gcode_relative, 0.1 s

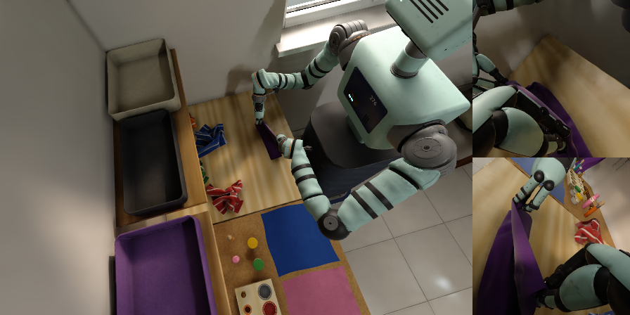R 372 -201 76, 1 0 -100, 41 91 0, 0, tips 13 34 106, 18 42 105, 3 39 106. L 315 -52 60, 0 0 -100, -6 100 0, 0, tips 11 -34 105, 21 -38 104, 2 -39 106. Base. Camera 568 332 955, -4 -40 -92, -96 25 -7

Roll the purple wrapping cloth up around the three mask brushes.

T1 G91 G1 X-3.7 Y-2.0 Z1.1 A0.0 B0.2 C-0.6 S0.0
